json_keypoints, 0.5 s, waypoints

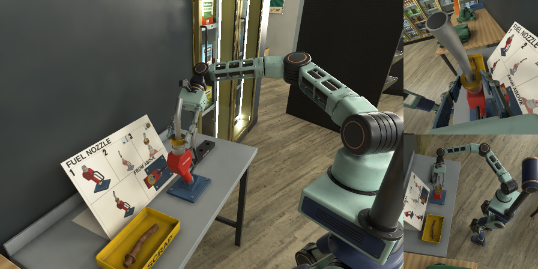R 529 263 281, -39 71 -58, 87 49 0, 54. Camera -152 719 720, 68 -56 -47, -64 -77 0
{"arm": {"points": [576.5, 177.8, 350.5, 496.9, 245.3, 280.6, 561.7, 281.3, 280.9]}}

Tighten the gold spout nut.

{"arm": {"points": [507.4, 168.7, 351.5, 494.6, 269.9, 281.5, 553.4, 260.0, 281.9]}}
